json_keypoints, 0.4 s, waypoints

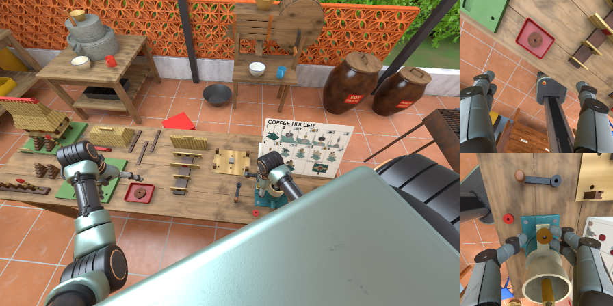R 337 -290 896, 1 0 -100, 86 -51 1, 35, tips 0 -24 145, 12 29 147, -12 28 147. L 547 238 1010, 0 0 -100, 0 -100 0, 126, tips 0 75 145, 12 -74 147, -12 -74 147. Base. Head -26 57. Camera 119 -29 1680, 48 -24 -84, -44 -90 0
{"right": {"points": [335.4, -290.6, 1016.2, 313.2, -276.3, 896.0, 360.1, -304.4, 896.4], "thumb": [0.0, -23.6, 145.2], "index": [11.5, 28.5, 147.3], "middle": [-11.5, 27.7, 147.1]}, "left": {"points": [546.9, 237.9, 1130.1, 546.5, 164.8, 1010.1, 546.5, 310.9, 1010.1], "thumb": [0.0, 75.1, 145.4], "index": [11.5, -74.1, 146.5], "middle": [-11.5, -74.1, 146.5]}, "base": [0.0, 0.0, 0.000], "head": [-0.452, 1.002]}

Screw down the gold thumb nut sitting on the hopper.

{"right": {"points": [353.9, -315.8, 1016.4, 332.7, -302.9, 896.4, 375.3, -328.6, 896.5], "thumb": [0.0, -23.7, 145.2], "index": [11.5, 22.4, 146.6], "middle": [-11.5, 23.2, 147.0]}, "left": {"points": [544.2, 235.9, 1131.7, 544.1, 163.0, 1011.7, 544.1, 309.1, 1011.8]}, "base": [-0.2, 0.1, -0.001], "head": [-0.442, 0.998]}
